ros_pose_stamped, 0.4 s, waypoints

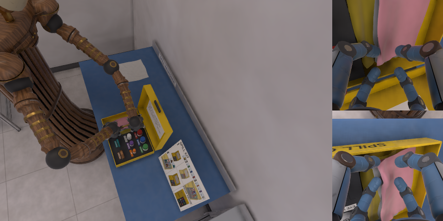R 479 -203 878, -19 32 -93, 32 91 25, 47, tips 0 -33 179, 32 0 179, 0 33 179, -33 0 179. L 666 -111 881, -3 40 -92, -94 29 16, 49, tips 0 33 179, 33 0 177, 0 -35 178, -34 -1 179. Base. Camera 793 -830 2392, 6 50 -86, 99 7 11
right_pose: {position: {x: 0.4789, y: -0.2025, z: 0.8785}, orientation: {x: -0.148, y: -0.970, z: -0.148, w: 0.122}}
right_gripper: {position: 0.0466}
right_thumb: {thumb_x: 0.0000, thumb_y: -0.0330, thumb_z: 0.1788}
right_index: {index_x: 0.0324, index_y: -0.0002, index_z: 0.1789}
right_middle: {middle_x: -0.0001, middle_y: 0.0332, middle_z: 0.1789}
right_ring: {ring_x: -0.0329, ring_y: 0.0001, ring_z: 0.1788}
left_pose: {position: {x: 0.6657, y: -0.1113, z: 0.8814}, orientation: {x: -0.568, y: 0.796, z: 0.177, w: 0.106}}
left_gripper: {position: 0.0488}
left_thumb: {thumb_x: 0.0000, thumb_y: 0.0334, thumb_z: 0.1790}
left_index: {index_x: 0.0327, index_y: 0.0000, index_z: 0.1775}
left_middle: {middle_x: 0.0003, middle_y: -0.0350, middle_z: 0.1779}
left_ring: {ring_x: -0.0343, ring_y: -0.0007, ring_z: 0.1787}
base: {forward: 0.0000, left: 0.0000, turn_left: 0.000}

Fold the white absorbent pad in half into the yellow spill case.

right_pose: {position: {x: 0.4826, y: -0.2071, z: 0.9081}, orientation: {x: -0.145, y: -0.971, z: -0.143, w: 0.124}}
right_gripper: {position: 0.0450}
right_thumb: {thumb_x: 0.0000, thumb_y: -0.0321, thumb_z: 0.1789}
right_index: {index_x: 0.0325, index_y: -0.0001, index_z: 0.1786}
right_middle: {middle_x: 0.0000, middle_y: 0.0320, middle_z: 0.1785}
right_ring: {ring_x: -0.0338, ring_y: 0.0002, ring_z: 0.1792}
left_pose: {position: {x: 0.6668, y: -0.1178, z: 0.9107}, orientation: {x: -0.566, y: 0.797, z: 0.176, w: 0.112}}
left_gripper: {position: 0.0453}
left_thumb: {thumb_x: 0.0000, thumb_y: 0.0334, thumb_z: 0.1787}
left_index: {index_x: 0.0337, index_y: 0.0003, index_z: 0.1786}
left_middle: {middle_x: 0.0002, middle_y: -0.0323, middle_z: 0.1782}
left_ring: {ring_x: -0.0326, ring_y: -0.0005, ring_z: 0.1790}
base: {forward: 0.0000, left: 0.0001, turn_left: 0.001}
